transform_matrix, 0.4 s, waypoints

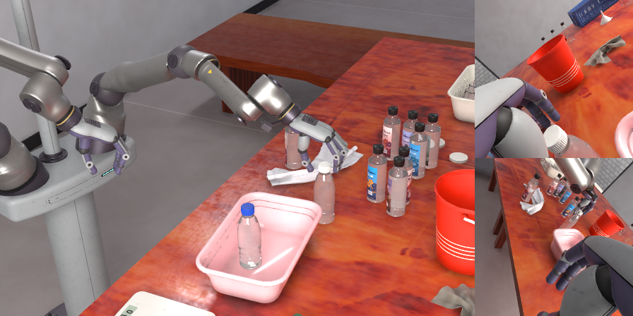R 469 -154 262, 0 -3 -100, 55 84 -2, 40, tips 16 23 137, 25 79 138, 6 80 138, -14 80 134. L 809 289 169, 19 7 -98, -92 -34 -20, 56, tips 16 -15 137, 26 -87 138, 6 -88 138, -15 -89 134. Camera 1712 -996 1096, -60 63 -49, 75 66 -6
right matrix: -0.836 0.549 0.000 0.469 0.549 0.835 -0.026 -0.154 -0.015 -0.021 -1.000 0.262; gripper: 0.040; thumb: 0.016 0.023 0.137; index: 0.025 0.079 0.138; middle: 0.006 0.080 0.138; ring: -0.014 0.080 0.134
left matrix: 0.344 -0.920 0.187 0.809 -0.939 -0.337 0.066 0.289 0.003 -0.198 -0.980 0.169; gripper: 0.056; thumb: 0.016 -0.015 0.137; index: 0.026 -0.087 0.138; middle: 0.006 -0.088 0.138; ring: -0.015 -0.089 0.134

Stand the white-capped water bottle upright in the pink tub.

right middle: 0.005 0.080 0.138; ring: -0.015 0.080 0.134
left gripper: 0.042; thumb: 0.017 -0.021 0.137; index: 0.025 -0.079 0.138; middle: 0.005 -0.080 0.138; ring: -0.015 -0.080 0.134
